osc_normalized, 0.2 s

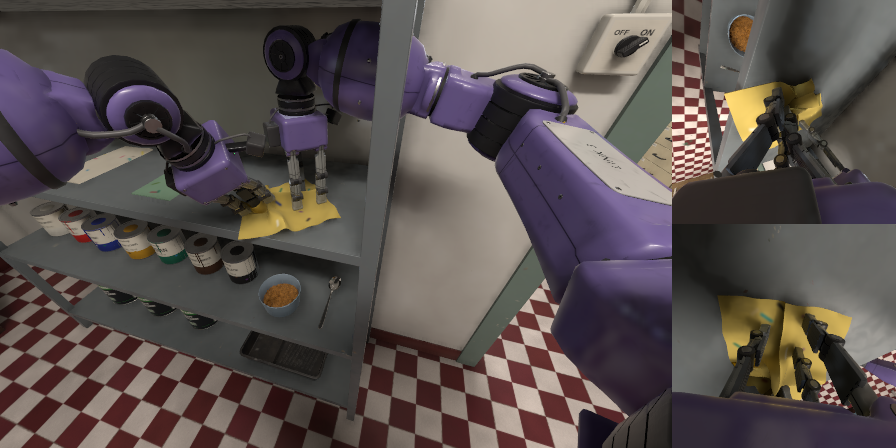R 657 -210 946, 0 0 -100, -100 5 0, 42. L 649 -102 958, 34 -42 -84, 92 -4 39, 0. Camera 214 -42 1232, 68 -38 -62, -48 -87 0

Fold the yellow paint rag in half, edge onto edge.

[-0.001, 0.003, -0.025, 0.000, 0.000, 0.000, 0.34, 0.000, 0.000, 0.000, 0.000, 0.000, 0.000, 1.00]
